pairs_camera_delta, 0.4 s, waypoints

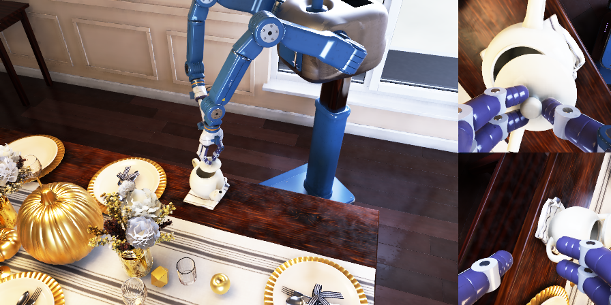R -103 -145 1708, 22 98 -3, 16 -7 -98, 38, tips 0 -28 145, 12 27 146, -12 27 146. L -71 25 1504, -6 76 64, 81 -34 47, 9, tips 0 13 144, 12 -13 146, -12 -12 146. Camera 1220, -2 -73 -68

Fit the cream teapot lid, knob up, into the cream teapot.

R: position x=+0 y=+0 z=+0 rotation rx=-0.6 ry=+0.7 rz=-0.2 grip=-1 thumb thumb_x=+0 thumb_y=+0 thumb_z=+0 index index_x=+0 index_y=+0 index_z=+0 middle middle_x=+0 middle_y=+0 middle_z=+0 | L: position x=-18 y=+16 z=+10 rotation rx=-0.2 ry=-0.2 rz=+0.1 grip=-9 thumb thumb_x=+0 thumb_y=-18 thumb_z=-9 index index_x=+0 index_y=+16 index_z=-7 middle middle_x=+0 middle_y=+11 middle_z=-4
